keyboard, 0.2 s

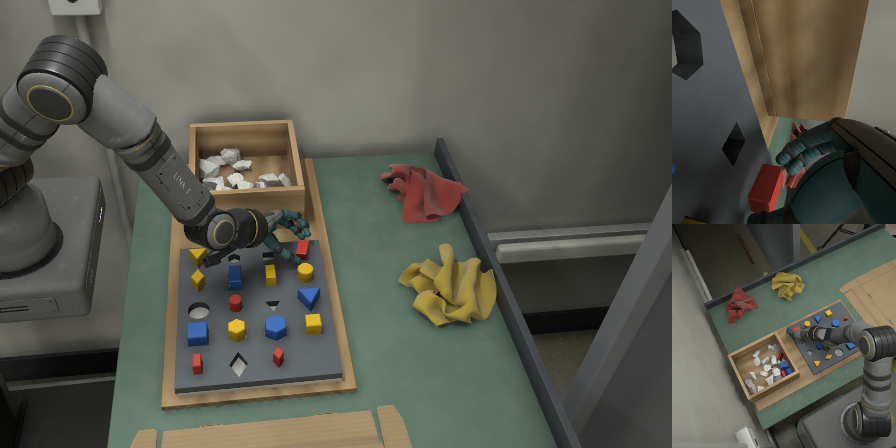R -27 844 861, 69 73 -3, 15 -10 98, 48, tips 13 9 104, 18 70 106, 3 70 105. Base. Camera 897, 3 67 74, 100 -5 0

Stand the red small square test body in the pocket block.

> d1 r2 i5 e4 j4
